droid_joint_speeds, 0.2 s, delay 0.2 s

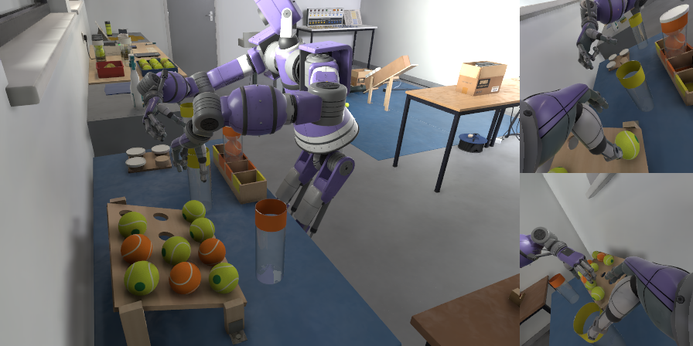R joints 87 16 -55 72 102 -60 19, 532 122 268, -54 65 -54, 78 63 -1, 93, tips 15 -8 124, 24 100 126, 7 101 125, -10 41 66. L joints 110 66 -86 80 119 -69 -58, 525 326 217, 0 0 -100, -40 91 0, 77, tips 15 -1 124, 24 -93 126, 6 -93 125, -10 -40 66. Torso joints 454. Base. Camera 699 1194 668, -35 -81 -46, -92 39 0

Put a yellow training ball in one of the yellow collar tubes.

[-0.12, -0.35, 0.07, -0.83, 0.11, -0.31, -0.87, 0.02, 0.000, 0.000, 0.000, 0.000, 0.000, 0.000, 0.000, 0.000, 0.000, 0.000, 0.000, 0.000, -0.01, 0.03, 0.00, 0.05, -0.03, 0.05, 0.02, 0.19, 0.000, 0.000, 0.000, 0.000, 0.000, 0.000, 0.000, 0.000, 0.000, 0.000, 0.000, 0.000, 0.000, 0.000, 0.000, 0.00]
